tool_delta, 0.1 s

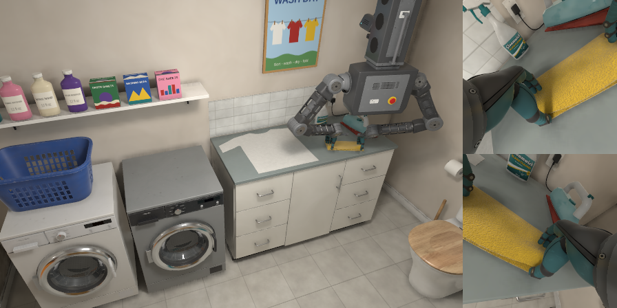R 939 1266 1958, 1 100 3, 8 -3 100, 60, tips 15 10 124, 21 85 125, 4 85 125, -12 84 122. L 727 1265 1973, 0 100 2, -8 2 -100, 63, tips 15 -7 125, 21 -85 125, 4 -85 125, -12 -84 121. Base. Camera 2166, -1 56 83, 100 1 0

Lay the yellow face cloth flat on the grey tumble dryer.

R500502501500500500492t500504500i500495500m500495500r500496500 L500498501500500500489t500495500i500505500m500505500r500504500 B500500500
